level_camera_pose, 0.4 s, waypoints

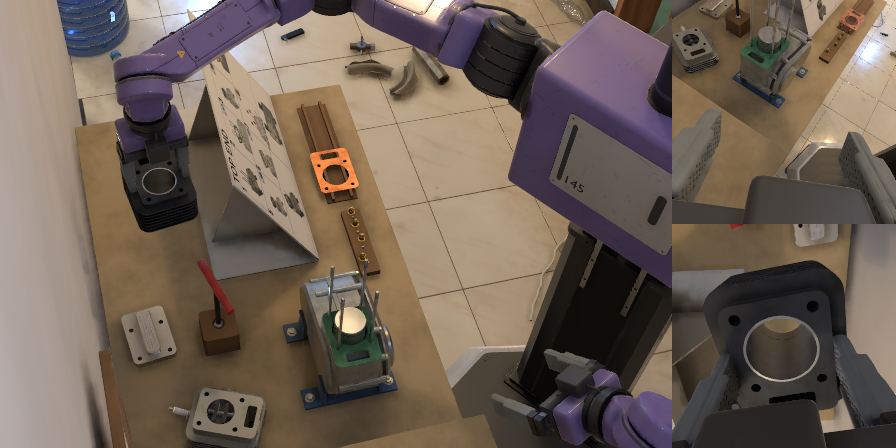R -223 1304 1056, 0 100 0, -92 0 -39, 74. L 311 1238 665, -53 59 61, 75 0 66, 94. Base. Camera 1592, 4 80 60, 100 -5 0
R444826514500600500408500461074 L578809416447559561575500566094 B500500500

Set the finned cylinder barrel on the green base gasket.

R455811496500600500440500420064
